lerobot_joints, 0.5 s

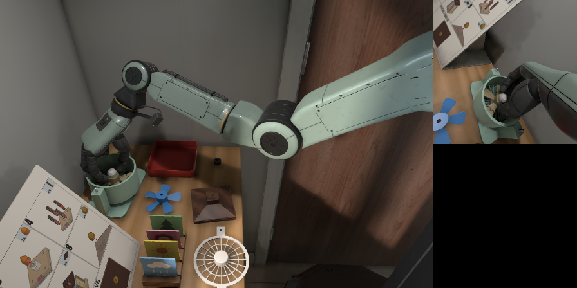R joints 23 41 63 31 -82 -56, 763 -162 835, 2 0 -100, 83 56 1, 27, tips 19 33 148, 30 79 149, 8 79 150, -13 48 79. Torso joints 581. Base. Camera 468 411 1426, 3 -76 -65, -100 -4 0
{"j1.pos": 22.8, "j2.pos": 41.4, "j3.pos": 62.9, "j4.pos": 30.9, "j5.pos": -82.0, "j6.pos": -55.5, "grip.pos": 23, "thumb_x.pos": 18.6, "thumb_y.pos": 33.2, "thumb_z.pos": 148.0, "index_x.pos": 30.3, "index_y.pos": 79.3, "index_z.pos": 149.4, "middle_x.pos": 8.0, "middle_y.pos": 78.8, "middle_z.pos": 149.6, "ring_x.pos": -13.4, "ring_y.pos": 48.0, "ring_z.pos": 79.4, "t1.pos": 580.7, "forward.pos": 0.0, "left.pos": 0.0, "turn_left.pos": 0.0}

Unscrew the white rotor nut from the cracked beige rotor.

{"j1.pos": 22.6, "j2.pos": 43.8, "j3.pos": 63.9, "j4.pos": 29.8, "j5.pos": -86.6, "j6.pos": -52.9, "grip.pos": 23, "thumb_x.pos": 18.8, "thumb_y.pos": 33.3, "thumb_z.pos": 148.0, "index_x.pos": 30.2, "index_y.pos": 79.3, "index_z.pos": 149.3, "middle_x.pos": 7.3, "middle_y.pos": 78.6, "middle_z.pos": 149.6, "ring_x.pos": -13.4, "ring_y.pos": 47.9, "ring_z.pos": 79.8, "t1.pos": 580.7, "forward.pos": 0.0, "left.pos": 0.0, "turn_left.pos": 0.0}
